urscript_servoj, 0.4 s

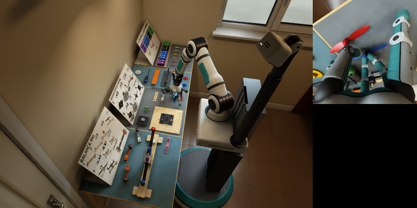R joints 54 52 107 0 21 -65, 347 -391 18, 0 0 -100, 98 20 0, 10, tips 0 -12 146, 99 -32 141, 8 11 146, -8 11 146, -94 -31 143. Torso joints 780. Base. Camera 279 887 1378, 12 -64 -76, -98 -19 1
servoj([0.9377, 0.9089, 1.8643, -0.0046, 0.3681, -1.1347])
rq_move(239)
set_thumb([0.000, -0.012, 0.146])
set_index([0.099, -0.032, 0.141])
set_middle([0.008, 0.011, 0.146])
set_ring([-0.008, 0.011, 0.146])
set_little([-0.094, -0.031, 0.143])
set_torso([0.780])
set_base([0.000, 0.000, 0.0000])

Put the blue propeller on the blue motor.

servoj([0.9381, 0.9053, 1.8658, -0.0045, 0.3702, -1.1352])
rq_move(255)
set_thumb([0.000, 0.002, 0.138])
set_index([0.101, -0.033, 0.140])
set_middle([0.000, 0.000, 0.139])
set_ring([0.000, 0.000, 0.139])
set_little([-0.090, -0.029, 0.145])
